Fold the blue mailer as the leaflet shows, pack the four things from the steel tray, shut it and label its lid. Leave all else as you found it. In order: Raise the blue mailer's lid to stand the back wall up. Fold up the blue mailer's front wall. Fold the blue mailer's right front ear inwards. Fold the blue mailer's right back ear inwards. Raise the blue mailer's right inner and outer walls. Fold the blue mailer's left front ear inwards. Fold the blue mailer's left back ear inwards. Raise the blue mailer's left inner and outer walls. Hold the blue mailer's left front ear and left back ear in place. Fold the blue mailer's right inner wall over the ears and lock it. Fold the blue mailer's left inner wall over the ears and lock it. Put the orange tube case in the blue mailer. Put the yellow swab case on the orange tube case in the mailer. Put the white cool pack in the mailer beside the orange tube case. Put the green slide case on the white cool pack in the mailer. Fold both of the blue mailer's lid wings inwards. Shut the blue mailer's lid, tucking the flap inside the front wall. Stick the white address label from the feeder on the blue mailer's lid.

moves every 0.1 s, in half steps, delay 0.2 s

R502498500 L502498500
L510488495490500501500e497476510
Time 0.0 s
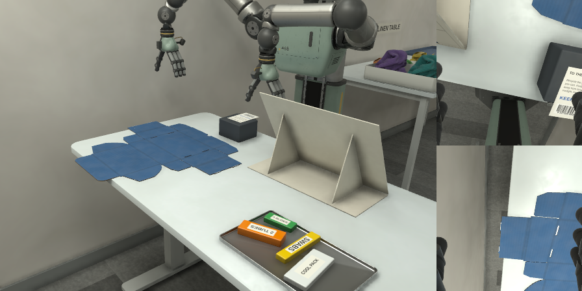C523 R448594691500600500576500435126t500425645i523574647m500574647r477574647e489490748 L547606615500600500424500565126t500576645i523426647m500426647r477426647e604523572

L519470489476500501500e493438526
R504496502 L523458485468500502500e490416541
L521458483466500500500e487414551
L521460481466500500500e485420559
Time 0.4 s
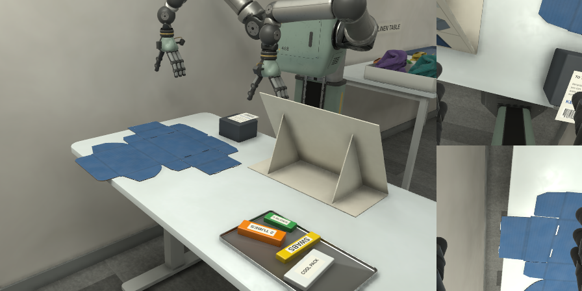C523 R448594691500600500576500435126t500425645i523574647m500574647r477574647e489490748 L550601613500599488424507564126t500576645i523426647m500426647r477426647e603516575

L523458479464500500500e488420565
L523458481464500500500e490426569
L523460481466500500500e488434573
L523460481466500500500e490438577
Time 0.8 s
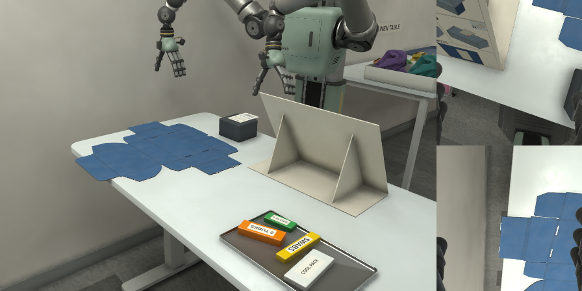C523 R448594691500600500576500435126t500425645i523574647m500574647r477574647e489490748 L554592608500593463424524560126t500576645i523426647m500426647r477426647e601497587

L523458481466500502500e490444579
L525458481464500502500e491450583
L523462481466500500500e487460585
L523464481466500500500e487466589
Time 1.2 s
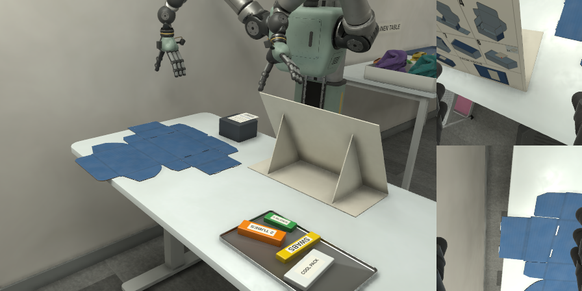C523 R448594691500600500576500435126t500425645i523574647m500574647r477574647e489490748 L558583603499580440424538552126t500576645i523426647m500426647r477426647e600483604

L525462483464500500500e489472589
L527460482466500500500e489478589
L527460480466500500500e491482589
L519470485476500501500
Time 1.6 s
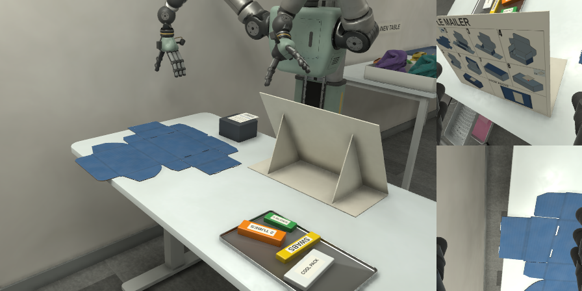C523 R448594691500600500576500435126t500425645i523574647m500574647r477574647e489490748 L563575599499561420424551540126t500576645i523426647m500426647r477426647e597475623

L510486493488500501500
hold
hold
hold
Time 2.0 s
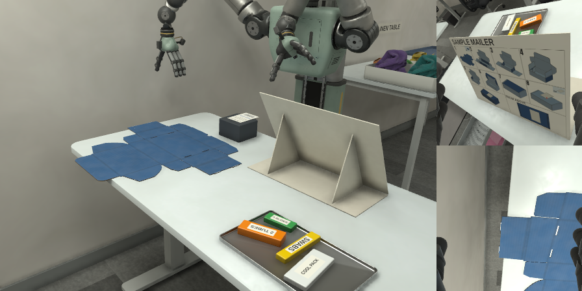C523 R448594691500600500576500435126t500425645i523574647m500574647r477574647e489490748 L566569596499548412424556532126t500576645i523426647m500426647r477426647e596473635

hold
L504500502
L506500502
L506500502
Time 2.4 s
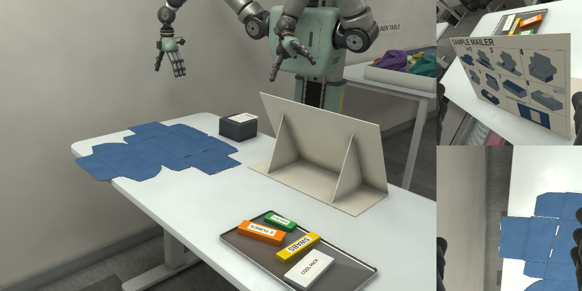C523 R448594691500600500576500435126t500425645i523574647m500574647r477574647e489490748 L566569596499548412424556532126t500576645i523426647m500426647r477426647e596473635

hold
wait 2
Ri500506498r500506498
Ri500516492r500516492
Ri500516491r500516491
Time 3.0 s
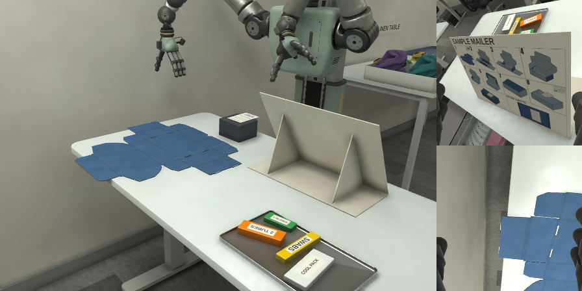C523 R448594691500600500576500435126t500425645i523574647m500574647r477574647e489490748 L566569596499548412424556532126t500576645i523426647m500426647r477426647e596473635

Ri500523485r500523485
Ri500516489r500516489
Ri500512491r500512491
hold
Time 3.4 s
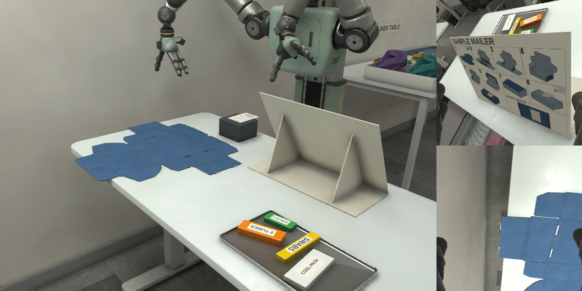C523 R448594691500600500576500435126t500425645i523595635m500574647r477595635e489490748 L566569596499548412424556532126t500576645i523426647m500426647r477426647e596473635

hold
hold
R504490500e498492498 L502492502e500490504
R504478500e498480498 L502478502e500478504
R502464502e498468498 L504466500e498466502
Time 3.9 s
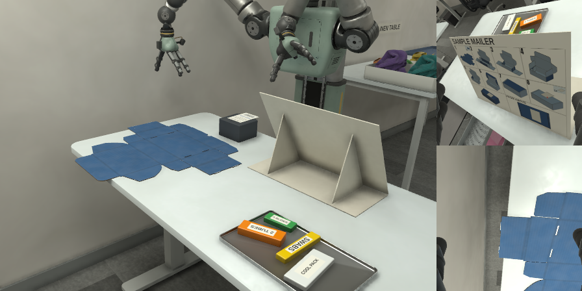C523 R448594691500600500576500435126t500424645i523602629m500574647r477602629e489490748 L566569596499548412424556532126t500576645i523426647m500426647r477426647e596473635

R502454502e500460498 L504456500e502458500
R504446500e502456498 L504448500e510454497
R504450500e502458498 L504450500e506456498
R502456500e498460498 L504458500e500460498
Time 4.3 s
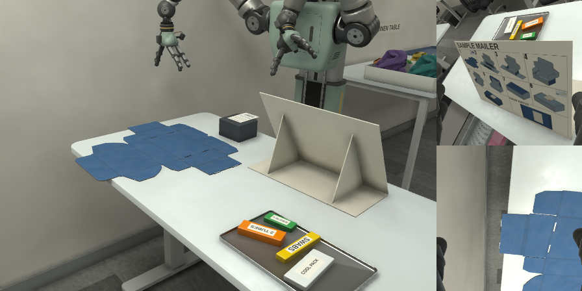C523 R448588691500600500576500435126t500424645i523603629m500574647r477603629e489483748 L566564596499548412424556532126t500576645i523426647m500426647r477426647e597466636

R502460500e498462496 L502460500e498462500
R502462500e498462496 L502462502e496462500
R502460502e498462498 L502460502e496462500
R504458502e498462498 L504460500e498462500
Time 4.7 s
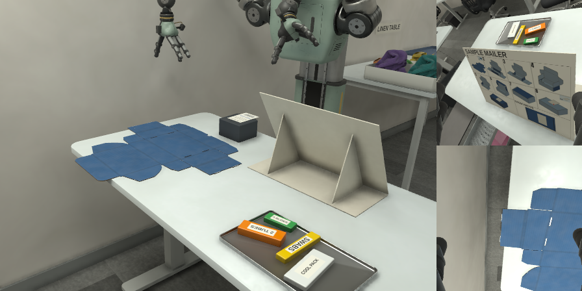C523 R448578691500600500576500435126t500424645i523603629m500574647r477603629e490474748 L567554596499548412424556532126t500576645i523426647m500426647r477426647e598456636

R504458500e498460498 L504460500e498460500
R504458500e498462496 L504460500e498462498
R502460500e498462498 L504460500e498462498
R502460500e498462498 L504460500e498462500
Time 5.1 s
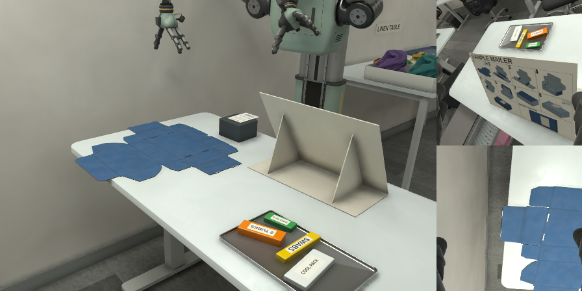C523 R448569691500600500576500435126t500424645i523603629m500574647r477603629e490465748 L566544596499548412424556532126t500576645i523426647m500426647r477426647e598448636

R504462502e498464498 L502464502e496464500
R504464502e496464498 L502466502e494464500
R504470500e492466496 L504472500e486468501
L504486500
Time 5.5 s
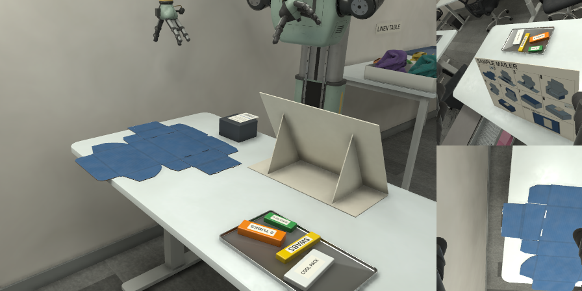C523 R448560691500600500576500435126t500424645i523603629m500574647r477603629e490457748 L566535596499548412424556532126t500576645i523426647m500426647r477426647e598439636

R502496500
hold
hold
hold
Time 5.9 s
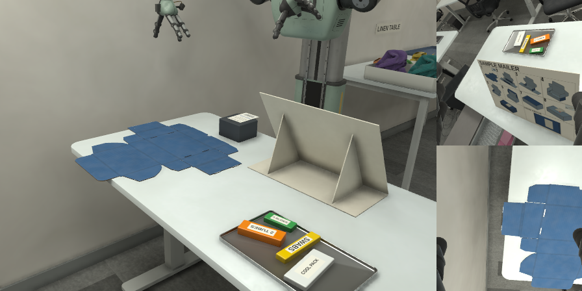C523 R448557691500600500576500435126t500424645i523603629m500574647r477603629e489453748 L566532596499548412424556532126t500576645i523426647m500426647r477426647e596435636

hold
B504503496
B513509486
B524517474
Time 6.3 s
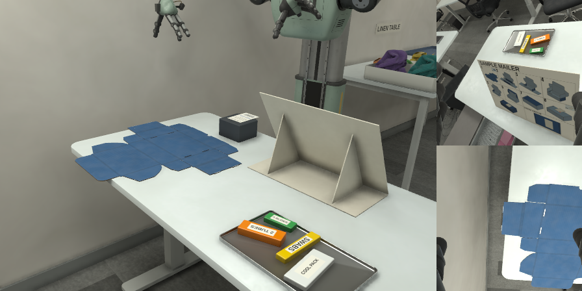C523 R448557691500600500576500435126t500424645i523603629m500574647r477603629e489453748 L566532596499548412424556532126t500576645i523426647m500426647r477426647e596435636

B535524464
B543530456
R502498492 B548533451
B549534449
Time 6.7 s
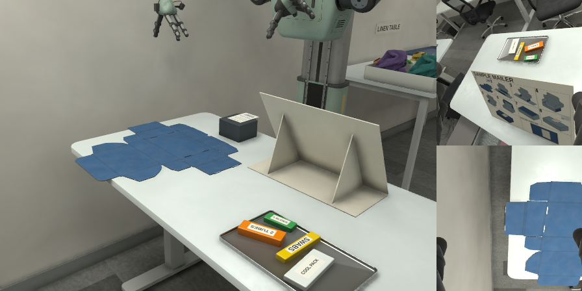C523 R447557693500600499573499431126t500424645i523603629m500574647r477603629e491452744 L560532591494548412425556536126t500576645i523426647m500426647r477426647e590435625

B548532450
B541527457
B534523464
B524517474
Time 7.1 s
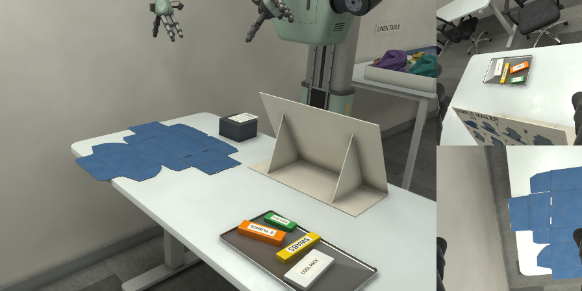C523 R444557689500600500560500420126t500424645i523603629m500574647r477603629e496453736 L538532570479549415433556548126t500576645i523426647m500426647r477426647e576435603

B513509486
hold
hold
hold
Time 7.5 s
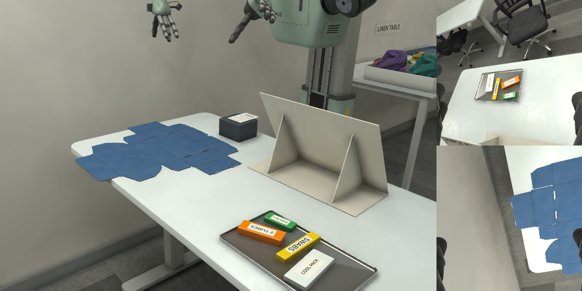C523 R442557689500600500553500415126t500424645i523603629m500574647r477603629e499453732 L526532563472548417437556554126t500576645i523426647m500426647r477426647e567435593

hold
hold
hold
hold
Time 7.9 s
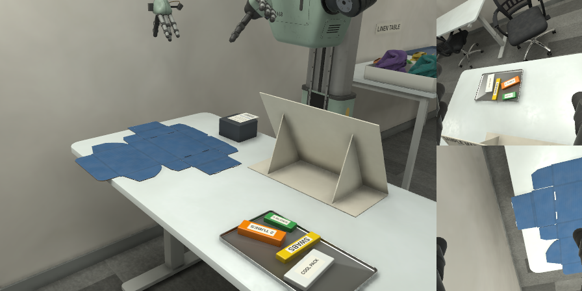C523 R442557691500600499553499415126t500424645i523603629m500574647r477603629e499453732 L527532565472548417437556553126t500576645i523426647m500426647r477426647e567435593

hold
hold
hold
R502502504500504502500
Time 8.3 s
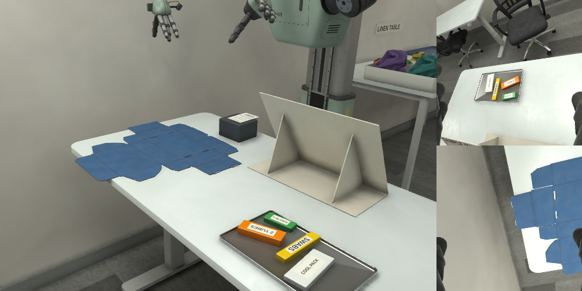C523 R442557690500600500553500415126t500424645i523603629m500574647r477603629e499452732 L526532563472548417437556554126t500576645i523426647m500426647r477426647e567435593

R501510514500512502500
R500518528498520504500
R500526540496530506500
R505536546496536506500
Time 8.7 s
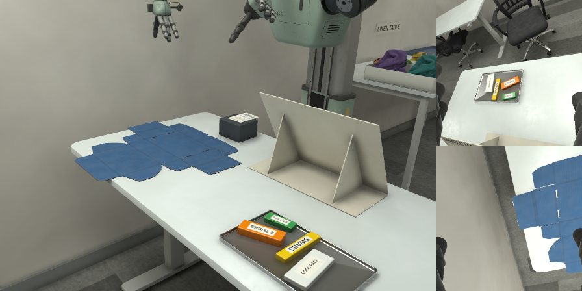C523 R442558691500600500550500413126t500424645i523603629m500574647r477603629e499453733 L526532564472548417437556554126t500576645i523426647m500426647r477426647e567435593

R509548548496542504500
R513560545496546504500e505558554
R518572541496550504500
R526584533494554504500e503582556
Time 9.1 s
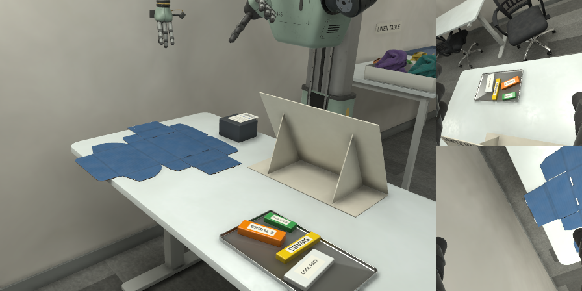C523 R442566701495600497525499403126t500424645i523603629m500574647r477603629e500461743 L526532564472548417437556554126t500576645i523426647m500426647r477426647e567435593

R533592518494554502500e501594554
R538596502494550500500e496600542
R545600481494550500500e494608532
R548596461494546500500e489610521
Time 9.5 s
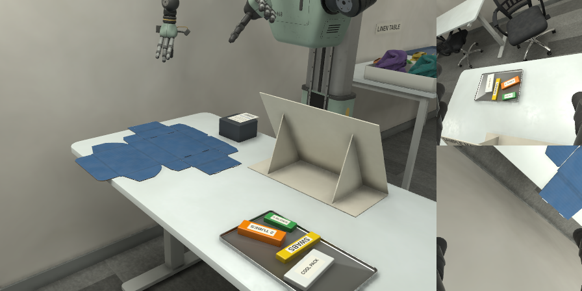C523 R446585708492600496485494401126t500424645i523603629m500574647r477603629e501478756 L526532564472548417437556554126t500576645i523426647m500426647r477426647e567435592

R551594443494542500500
R550582429494536500500
R551574419492532500500
R547560411492528502500e477596477
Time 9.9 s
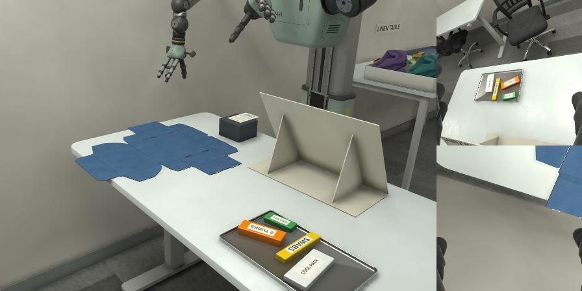C523 R456606701490599494452490413126t500424645i523603629m500574647r477603629e499502760 L526532564472548417437556554126t500576645i523426647m500426647r477426647e567435592

R549548407492524504500
R544538399490522507500e467576456
R545530405490516505500
R532514422492512504500e476550459
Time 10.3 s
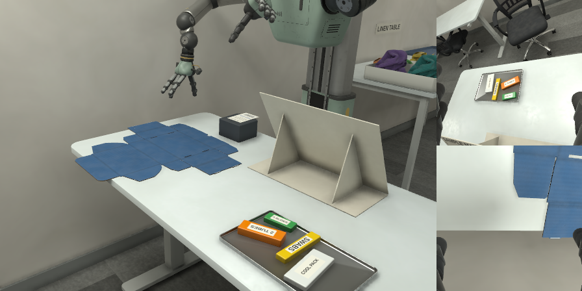C523 R466620683488599490434484426126t500424645i523603629m500574647r477603629e494523756 L526532564472548417437556554126t500576645i523426647m500426647r477426647e566435593

R532510432494510504500
R525504444494506506500e482530465
R522502457494504504500
R514498471496504502500
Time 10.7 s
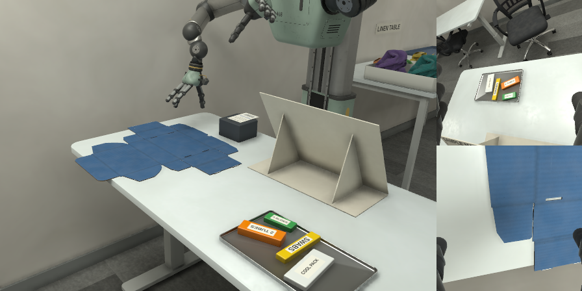C523 R473625666484598486428479434126t500424645i523603629m500574647r477603629e488536746 L526532563472548417437556554126t500576645i523426647m500426647r477426647e567435593

R509500485498502502500
R504498494
hold
hold
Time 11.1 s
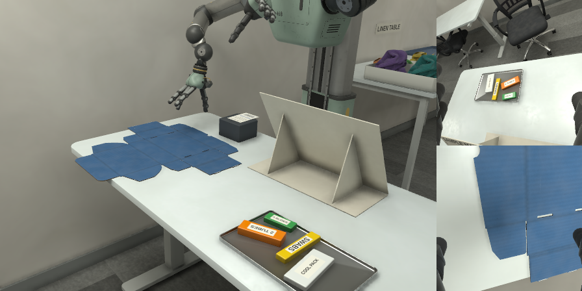C523 R476626658480597484426474438126t500424645i523603629m500574647r477603629e487540741 L526532564472548417437556554126t500576645i523426647m500426647r477426647e566435593

hold
hold
R504498500
R506496500
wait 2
R502500498t500501500 L486514507514502497500e514494495
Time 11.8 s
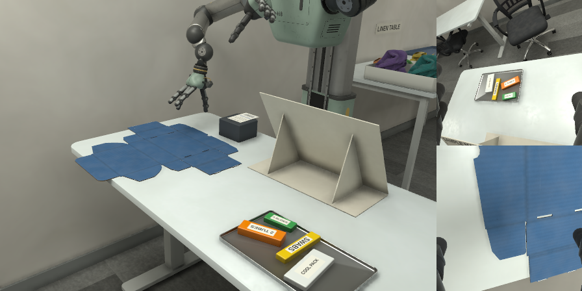C523 R477626657480597483426474437126t500424645i523603629m500574647r477603629e487540741 L526532564472548417437556554126t500576645i523426647m500426647r477426647e566435593

R502504498t500504500m500496500 L469530518526504495500e517492477
R502506500t500507500m500493500e498496500 L461534520530506494500
R502508500t500510500m500490500 L461534518530506494500
R502508498t500511500m500489500 L461536518532506494500
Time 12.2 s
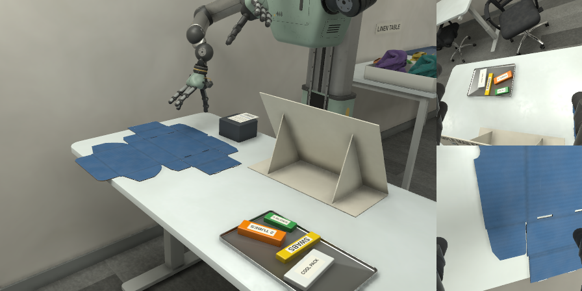C523 R477626657480597483426474437126t500426645i523603629m500573647r477603629e486540741 L523536566472556422439552559126t500576645i523426647m500426647r477426647e568434591

R504508498t500509500m500489500 L463536520532506494500
R504506500t500508499m500489499 L465534522530506494500
R504506500t500506499m500489499 L463534524530508494500e484528435
R504506500t500506500m500489500 L463534522530506494500
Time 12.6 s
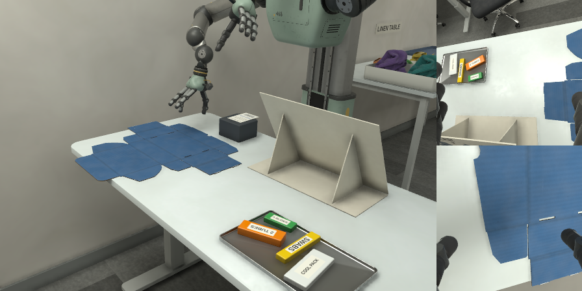C523 R477628657480597483426474437105t500437646i523603629m500560647r477603629e486540741 L513544570473574439444539573126t500576645i523426647m500426647r477426647e566436577

R502506498t500506500m500489498 L463538518532506494500
R502506498t500508500m500489494 L461540514532506494500
R504504498t500509500m500488489 L463538514530506494500
R504504500t500509499m500489486 L461536516530506494500
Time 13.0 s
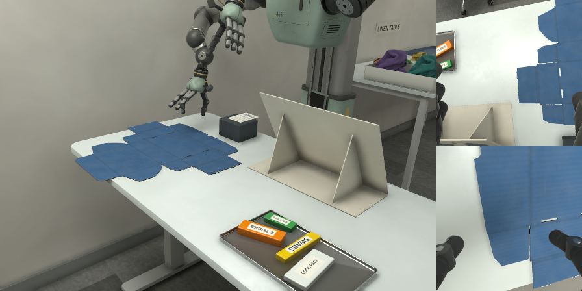C523 R477630657480597483426474438086t500444645i523603629m500547646r477603629e487541741 L504552576474587458449524582126t500576645i523426647m500426647r477426647e563443564

R504506500t500509496m500490490 L459536520532506494500
R504508500t500509493m500497494 L461536520532506494500
R504508498t500509490m500497498 L461536520530506496500
R502506498t500509488 L463534518530506496500
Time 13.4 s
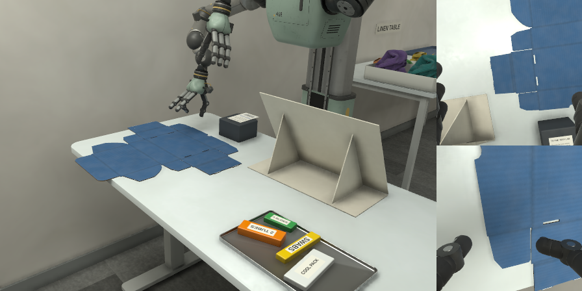C523 R477632657480597483426474437061t500453644i523603629m500532632r477603629e487542741 L495561580478596480453507588126t500576645i523426647m500426647r477426647e559452553

R502506500t500510489m500498500 L465534518530506494500
R504506500t500507496m500497499 L465534518530506494500
R504506500t500503503i500496503m500489496r500496503 L465538520528504494500
R504506500t500497502i500500499m500499500r500500499 L471554520518500495500
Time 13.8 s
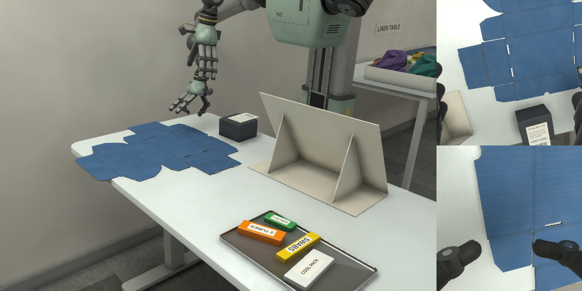C523 R477634657480597483426474437046t500465632i523603629m500529631r477603629e487543741 L486570585482598504457489590126t500576645i523426647m500426647r477426647e554463544

R504508498t500500498i500501499m500502501r500501499 L479572517504494494500
R504508500t500502496 L483580519496492494500
R504506500500502500500t500499499m500501501 L481584521494490494500
R502506500t500504499i500497503m500491497r500497503 L481582519494490494500
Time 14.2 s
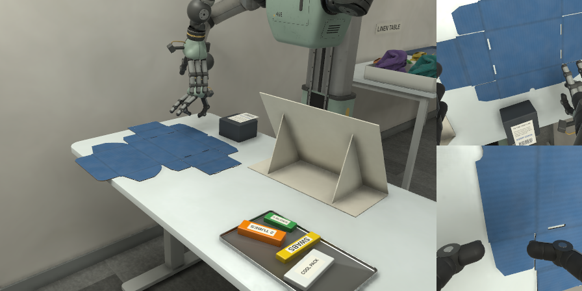C523 R478635657480597484426474437040t500467632i523601630m500525630r477601630e488544741 L479582589487598516456479587126t500576645i523426647m500426647r477426647e547475544

R502508498t500502499i500500501m500501500r500500501 L479580517494490496500
R504506498t500502499 L481580513494490496500
R504506498 L483584513494490494500e464580544
R504506498 L481582517494492494500e470598540
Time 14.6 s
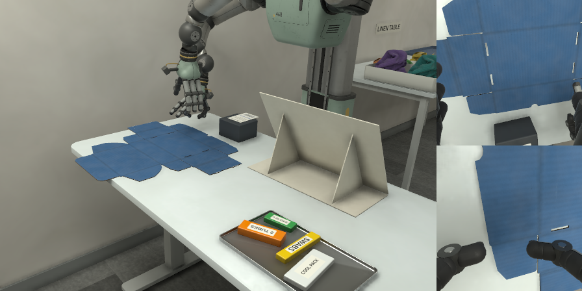C523 R478637657480597484426474438035t500470629i523602630m500523629r477602630e488545740 L474600593491599511449486585126t500576645i523426647m500426647r477426647e536488553

R504506500i500501499r500501499 L481584521494492494500e475612546
R504506500 L483578519494490494500
R502506500 L485572519494490494500
R502504500 L487556515494492496500
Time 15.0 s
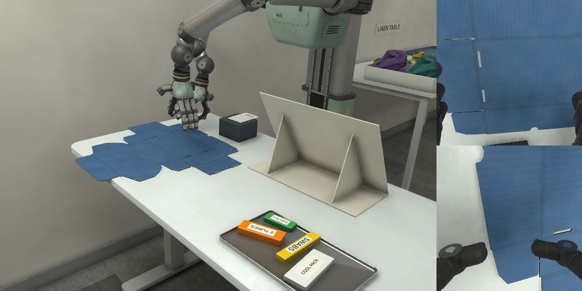C523 R478639656480597484426474438040t500470629i523601630m500528630r477601630e488546740 L469620597495600506443492582126t500576645i523426647m500426647r477426647e530508562

R502502500 L491540511494494498500
R504502498500500502500 L492534508496496498500
L485530513498498502500e507568558
R502500498 L494526508498498502500e513574549
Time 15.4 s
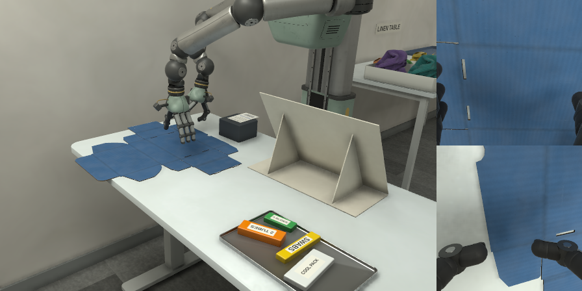C523 R478641657480597484426474438040t500470629i523601630m500528630r477601630e489546740 L466633600499600502437498578126t500576645i523426647m500426647r477426647e527521576

R502500500 L510516497498498498500
hold
L506496500
hold
